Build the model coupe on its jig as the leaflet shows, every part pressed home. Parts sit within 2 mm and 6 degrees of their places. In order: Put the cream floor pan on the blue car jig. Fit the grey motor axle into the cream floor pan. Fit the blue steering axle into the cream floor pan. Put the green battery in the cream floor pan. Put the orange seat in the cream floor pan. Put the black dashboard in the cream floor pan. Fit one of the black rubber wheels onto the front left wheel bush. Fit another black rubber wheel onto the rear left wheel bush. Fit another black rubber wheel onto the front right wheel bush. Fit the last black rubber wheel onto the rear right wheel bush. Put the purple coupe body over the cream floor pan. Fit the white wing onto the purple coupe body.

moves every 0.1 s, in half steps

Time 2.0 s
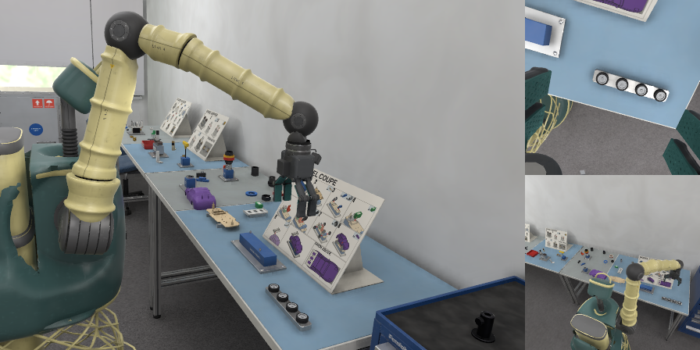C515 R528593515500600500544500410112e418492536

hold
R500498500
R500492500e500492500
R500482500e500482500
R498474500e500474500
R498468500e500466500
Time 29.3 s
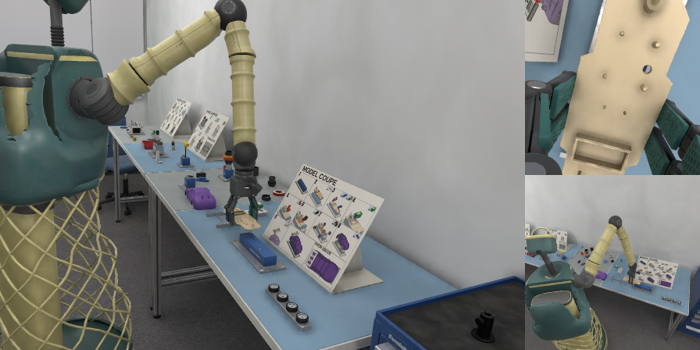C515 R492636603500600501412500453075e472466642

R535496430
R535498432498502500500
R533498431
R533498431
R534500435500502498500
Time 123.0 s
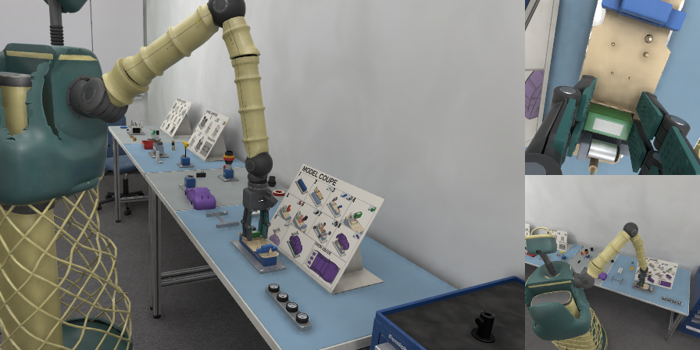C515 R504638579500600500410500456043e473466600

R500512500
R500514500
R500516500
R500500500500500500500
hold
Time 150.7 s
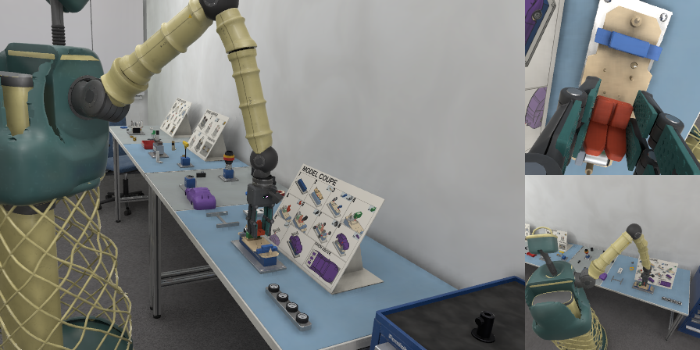C515 R507632573499600500410499455035e466461588

hold
hold
hold
hold
hold
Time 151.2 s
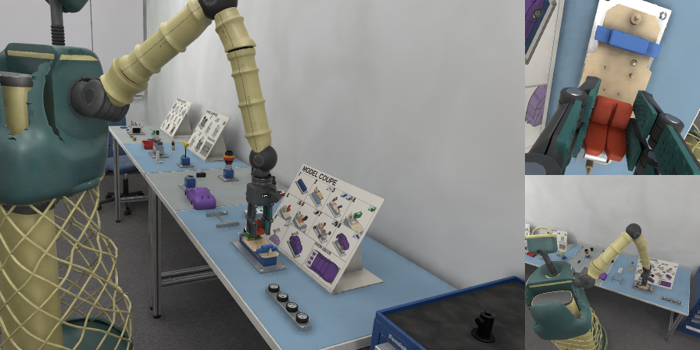C515 R507632573499600500410499455035e466461589

R502514501
R504524501502500500500
R504528499
R501526498
R500518500
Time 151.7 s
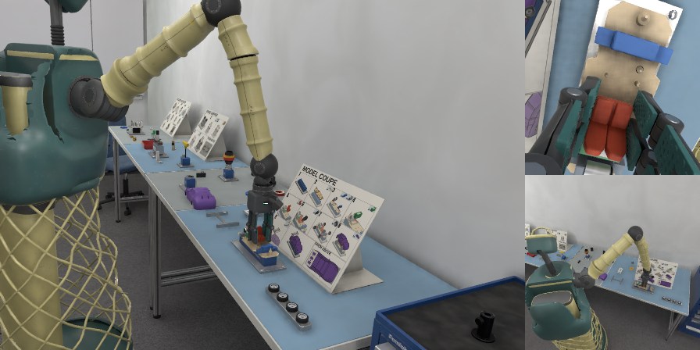C515 R508638573499600501410500455035e469466586

R497506503
R495498503
hold
hold
R493496506
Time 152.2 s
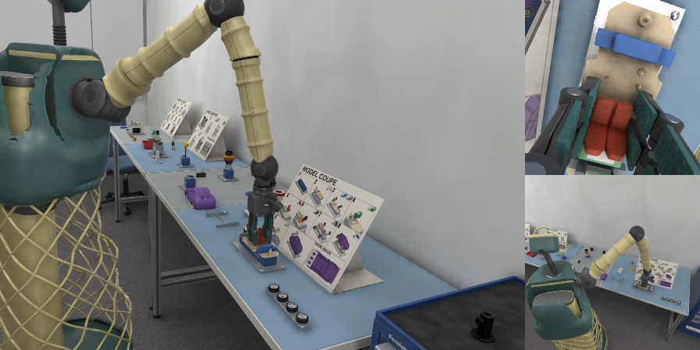C515 R508639573499600501410500455035e469466587

hold
hold
hold
hold
hold
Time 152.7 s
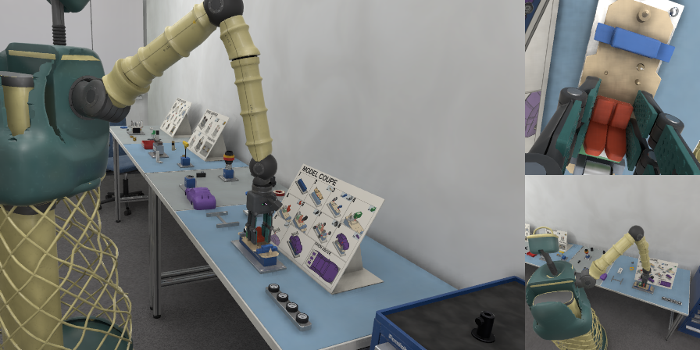C515 R507638573500600501410500455035e469465587

hold
hold
hold
R501504498
R501506498500502500500
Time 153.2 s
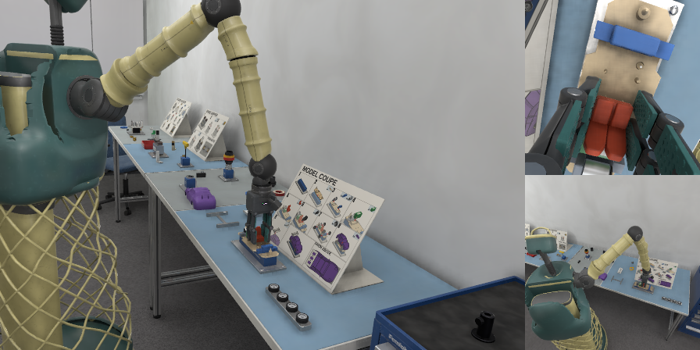C515 R507638574500600500410500456035e470467586

R503508497
R501506498
R500500500
hold
hold
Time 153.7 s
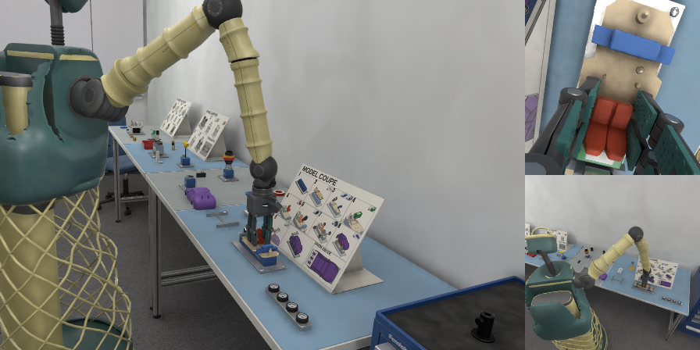C515 R507640573499600501410500456035e470468586

hold
hold
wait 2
R498500500
R497506503
R497510503
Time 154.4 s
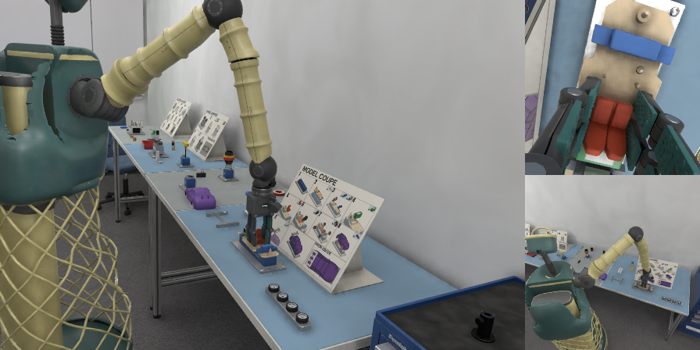C515 R507640573500600500410500456035e470468586

R499510502
R499510502
hold
hold
hold
hold
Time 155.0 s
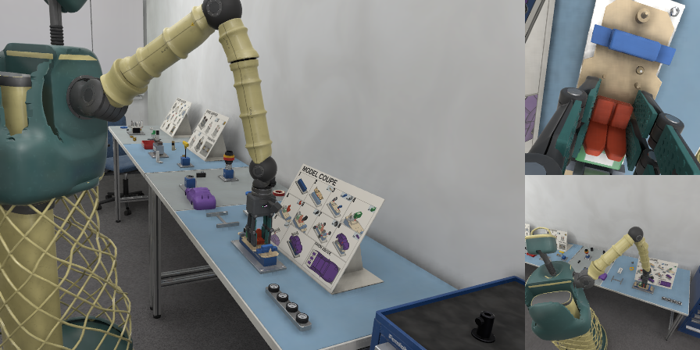C515 R507640573500600500410500456035e471468586

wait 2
R499508502
R498504500
R498500500
R498496500
hold
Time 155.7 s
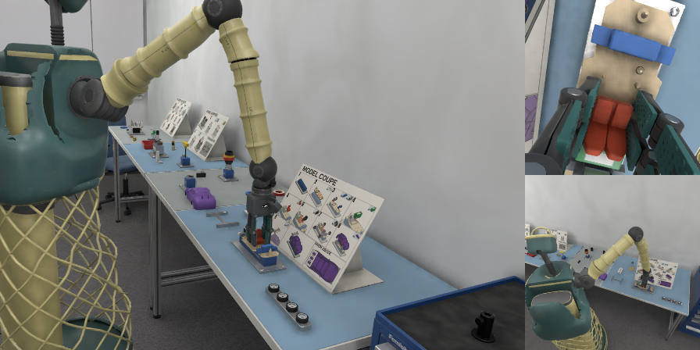C515 R507640573500600500410500456035e471468586

hold
hold
hold
hold
hold
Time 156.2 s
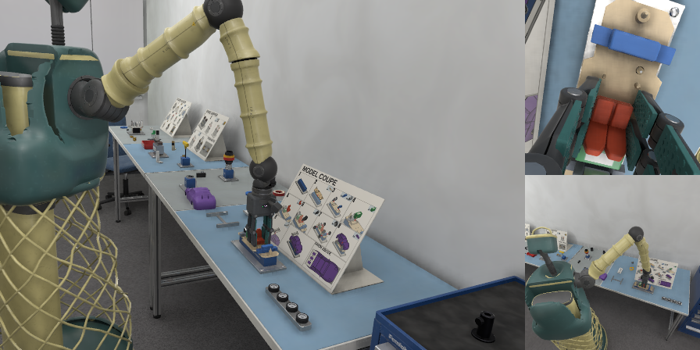C515 R507640573500600500410500456035e470468586

R499498502500500500515
R499500502
hold
hold
hold
hold
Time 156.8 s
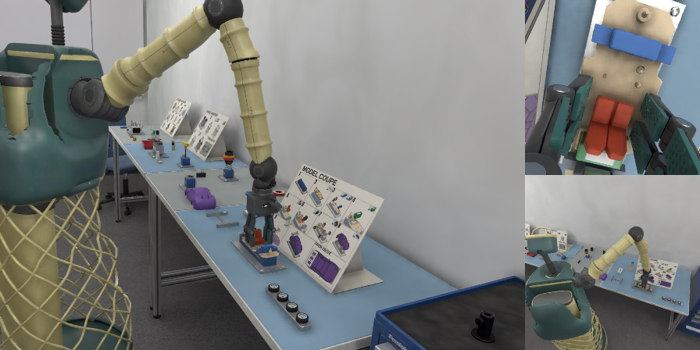C515 R507640573499600500410500456050e470468586

R498498500
R498486500
R498470500
R500454498
R498446499
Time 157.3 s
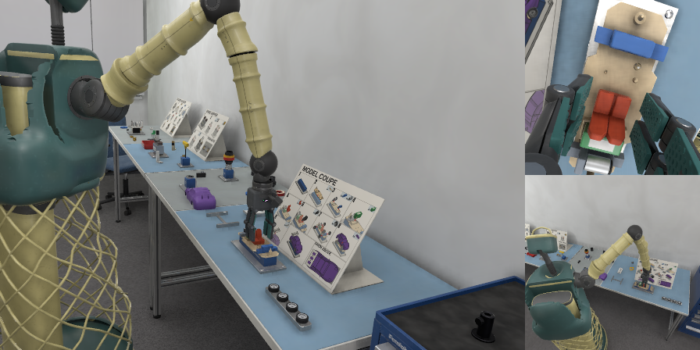C515 R507634573500600501410500456050e467463587

R498462500
hold
hold
R500502500
hold
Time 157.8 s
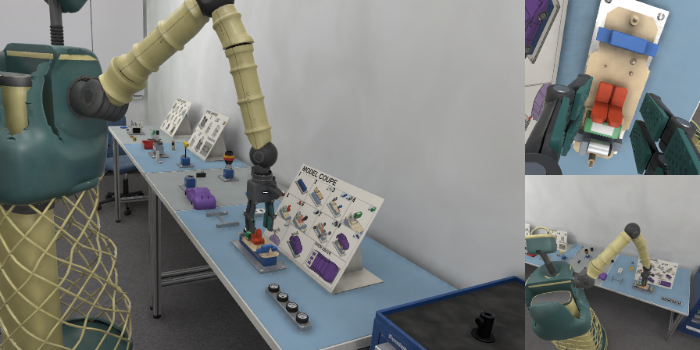C515 R507629573500600500410500456050e465460588

hold
R500500500
R500498500
hold
hold
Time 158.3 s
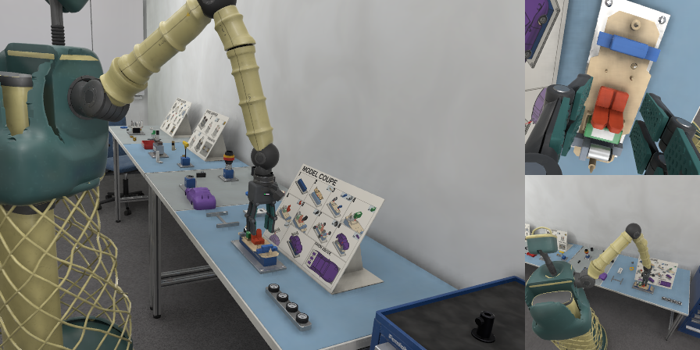C515 R508630572499600501410500456050e465460588

hold
hold
R492484516500500500516
R485470534
R478462554
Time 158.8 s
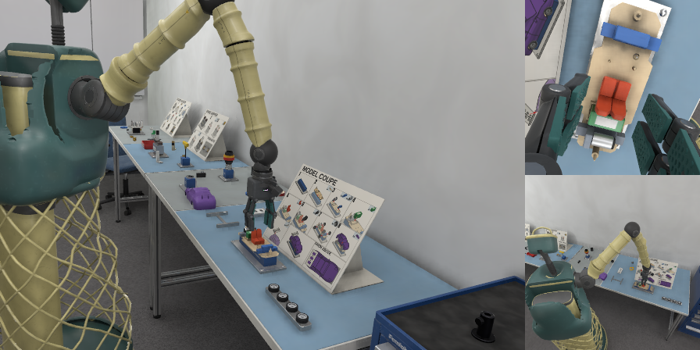C515 R506627576499600501410500456064e463456592

R469462569
R465472580
R465486586
R465494588
R467500588500502500500
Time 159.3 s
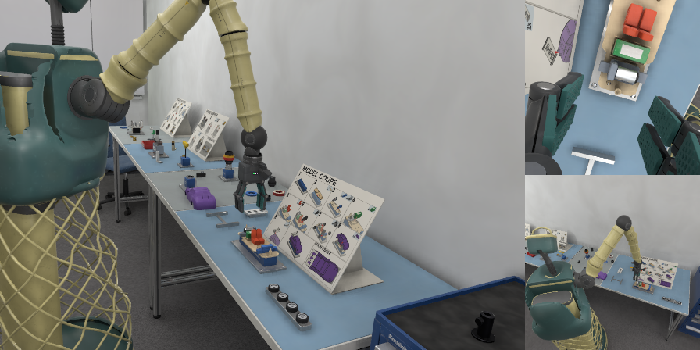C515 R497620598500600500410500456066e459449608

R471502587
R471504585
R471504585
R469500587
R468498590
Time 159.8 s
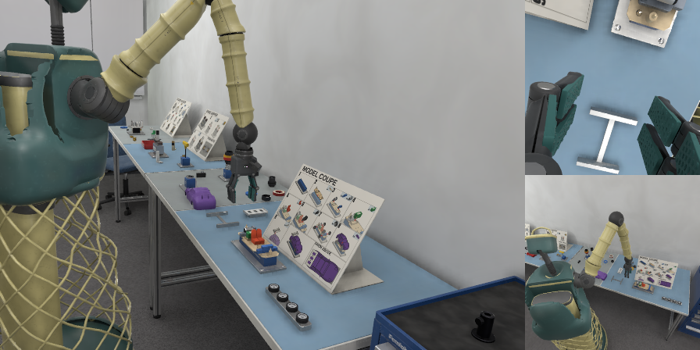C515 R489621622500600499410499457066e458447627

R468498590
R467500588502502500500
R467502588
R468498590
R466494590
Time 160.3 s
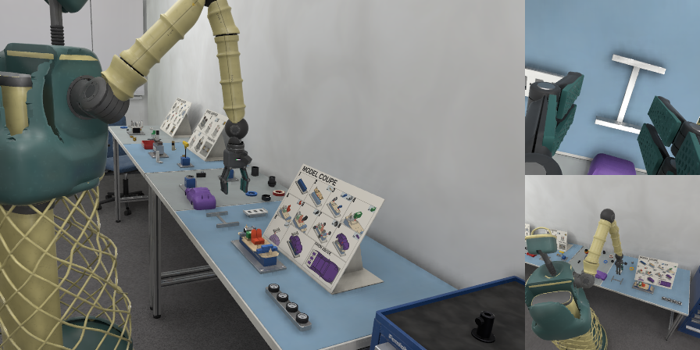C515 R481621647500600500409500458066e453446647

R467492588
R469496585
R471498587500502500500e469500561
R472498589
R470498589
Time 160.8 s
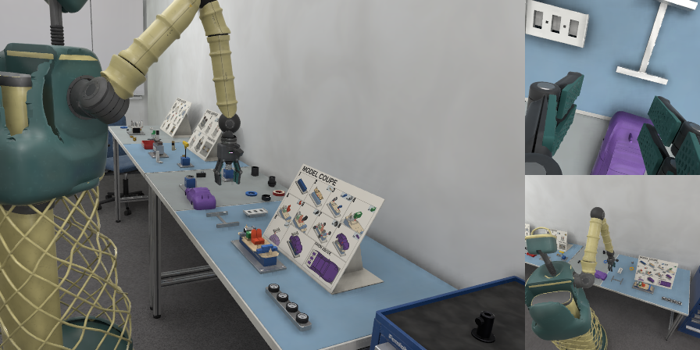C515 R472621672500600499409500459066e443446667

R466500590
R465500588
R467500586
R469500587502502501500
R470498589
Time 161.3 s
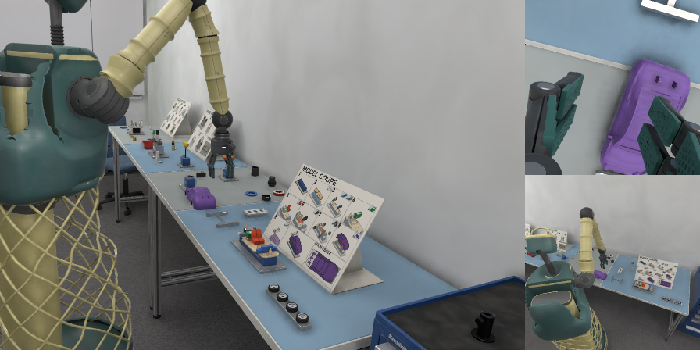C515 R463621696500600499409500459066e430448686

R470498589
R469498587
R469498587
R469498587
R467498586502502500500
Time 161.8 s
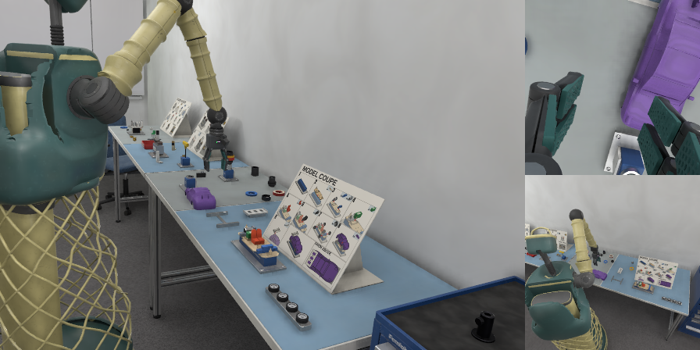C515 R454621721500600499408500460066e414451702

R469498585
R469500587
R469500587500500500500
R469500587
R467500588e456522533
